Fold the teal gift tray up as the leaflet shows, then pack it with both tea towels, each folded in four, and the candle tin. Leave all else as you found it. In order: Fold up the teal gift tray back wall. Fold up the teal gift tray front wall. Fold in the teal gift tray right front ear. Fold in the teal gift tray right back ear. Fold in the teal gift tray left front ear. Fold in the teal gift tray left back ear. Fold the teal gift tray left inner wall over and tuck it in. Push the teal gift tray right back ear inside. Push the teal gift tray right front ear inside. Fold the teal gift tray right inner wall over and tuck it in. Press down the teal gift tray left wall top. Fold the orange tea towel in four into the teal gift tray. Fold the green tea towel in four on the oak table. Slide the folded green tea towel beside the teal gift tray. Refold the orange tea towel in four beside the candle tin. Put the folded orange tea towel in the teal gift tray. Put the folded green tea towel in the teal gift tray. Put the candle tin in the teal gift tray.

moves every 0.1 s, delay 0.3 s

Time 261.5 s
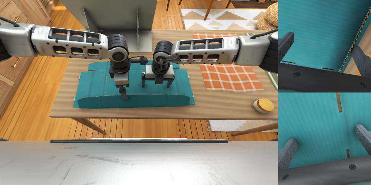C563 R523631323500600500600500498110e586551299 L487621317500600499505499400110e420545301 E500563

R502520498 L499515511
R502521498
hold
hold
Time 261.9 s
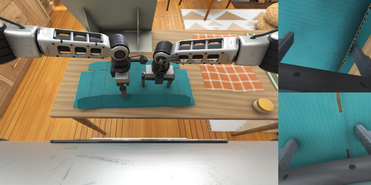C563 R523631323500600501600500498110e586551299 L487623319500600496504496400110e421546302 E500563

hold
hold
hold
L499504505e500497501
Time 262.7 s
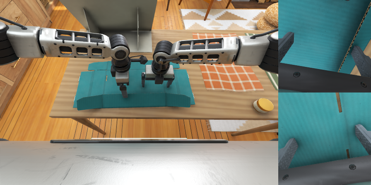C563 R523631323500600500600500498110e586551299 L487624320500600496504496400110e422546302 E500563

L501490483
L501494481
L501498481
L501502481
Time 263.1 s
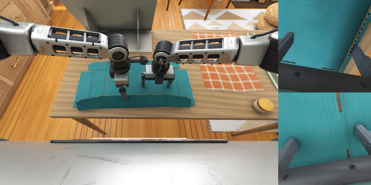C563 R523631323500600500600500498110e586551299 L487620315500600499505499400110e419544302 E500563

L501504484
L500504491
L500503498
hold
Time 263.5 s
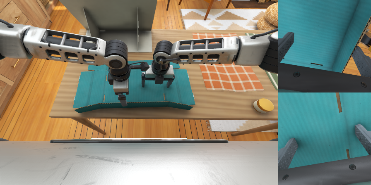C563 R523631323500600500600500498110e586551299 L487618306500600500505500400110e418544301 E500563

hold
hold
hold
hold
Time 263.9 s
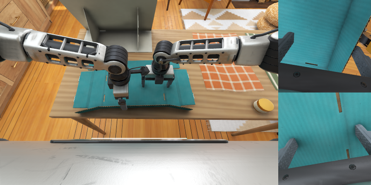C563 R523631323500600500600500498110e586551299 L487618304500600500505500400110e418545300 E500563

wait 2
L500495502
L499488504
L498486510
L499487516499500500500
L499493525e502490503
L499500531499500500500
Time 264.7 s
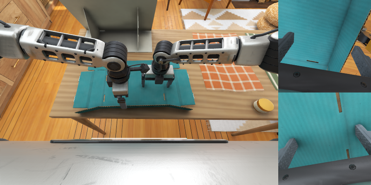C563 R523631323500600500600500498110e586551299 L487615304500600500505500400110e417543301 E500563

L500503534498500500500
R502520498 L500503535
R503515498499498500500 L500503535
R503509498499497500500 L500503534499501500500
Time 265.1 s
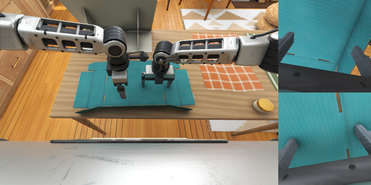C563 R523631323500600500600500498110e586551299 L486612315500600499505499400110e418540302 E500563

R503499497499496500500 L500503533
R503489496499494500500 L500502533
R497486490 L500502532500500500500
R490490484500498500500 L500502532499500500500
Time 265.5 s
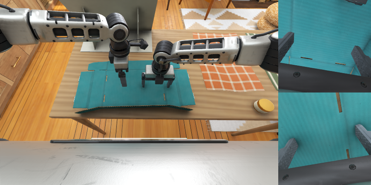C563 R523630322500600500600500499110e587551298 L486613329500600496504496400110e422540302 E500563

R484497485 L503505530
R480500490 L507507526
R477501494 L515511518
R476501498 L522514510e531506503
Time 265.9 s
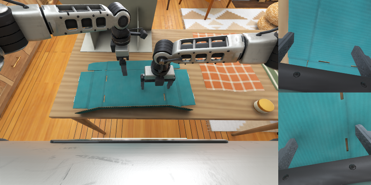C563 R521626317500600499600500504110e587549298 L486614343500600495504495400110e429541304 E500563

R482504500 L527516506e533507501
R490506500 L527517505e535509499
R496505500 L524519503
L519520502
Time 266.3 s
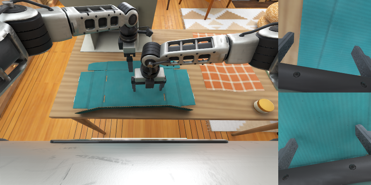C563 R511626315500600499600500504110e580550301 L494619350500600495504495400110e441544306 E500563

L511519500
L504516500
L501510500
hold
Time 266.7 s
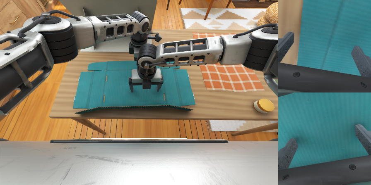C563 R510628315500600499600500504110e577552301 L503627351500600495504495400110e455548304 E500563

hold
hold
hold
L499500499
L499499498
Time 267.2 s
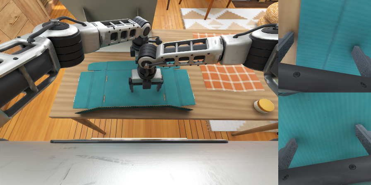C563 R510628315500600499600500504110e577552301 L504630351500600495504495400110e458551303 E500563

hold
hold
hold
R500501500
R500504500
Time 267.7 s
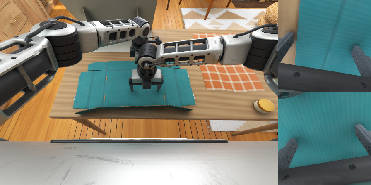C563 R510628315500600499600500504110e577552301 L504629350500600495504495400110e457550303 E500563

R500507500
R500507500
R500507500
R500507499
R500508499
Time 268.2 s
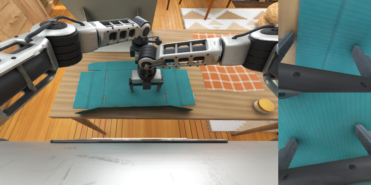C563 R510629315500600499600500504110e577552301 L504629350500600495504495400110e457550303 E500563

R500511499
R500513499
hold
hold
